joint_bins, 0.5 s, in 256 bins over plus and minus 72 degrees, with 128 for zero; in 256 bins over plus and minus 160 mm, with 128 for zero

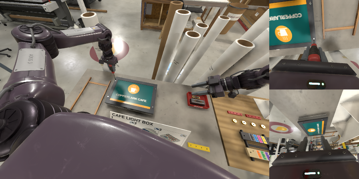R joints 83 58 -86 87 -67 37 31, 517 -185 1175, -6 70 -71, -100 -8 1, 47. L joints 99 53 -115 72 -74 10 108, 545 406 1090, 0 0 -100, 3 100 0, 29. Torso joints 925. Base. Head 23 57. Camera 122 28 1622, 49 21 -84, 39 -92 0

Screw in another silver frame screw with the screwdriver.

127 128 127 127 130 128 127 108 120 129 138 126 126 123 182 1 136 128 128 128 128 128
